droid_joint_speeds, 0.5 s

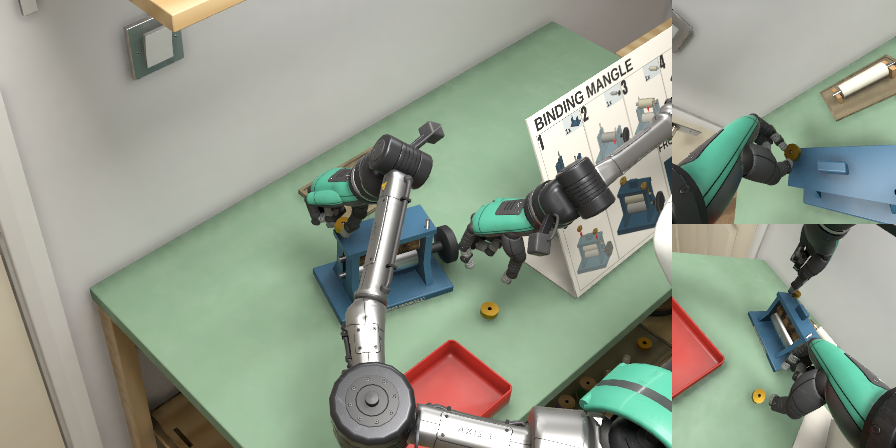R joints 115 32 -87 124 -114 83 -103, 454 23 923, 0 0 -100, 96 29 0, 26, tips 15 18 125, 16 75 126, 6 44 74, -10 40 66, -21 39 59. L joints 103 40 -71 96 57 -89 59, 634 148 960, 1 -1 -100, -99 -15 -1, 4, tips 13 -37 124, 15 -66 125, 6 -45 62, -10 -43 56, -22 -42 51. Torso joints 146. Base. Camera -108 850 1967, 52 -49 -70, -68 -74 1

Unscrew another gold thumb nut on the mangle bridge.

[0.00, 0.00, 0.00, 0.00, 0.00, 0.00, 0.00, 0.73, 0.000, 0.000, 0.000, 0.000, 0.000, 0.000, 0.000, 0.000, 0.000, 0.000, 0.000, 0.000, 0.000, 0.000, 0.000, 0.02, -0.09, -0.03, -0.02, -0.13, -0.25, 0.39, 1.00, 0.002, -0.008, -0.004, 0.001, 0.007, -0.004, 0.000, 0.000, 0.000, 0.000, 0.000, 0.000, 0.000, 0.000, 0.000, 0.000, 0.000, 0.000, 0.002]
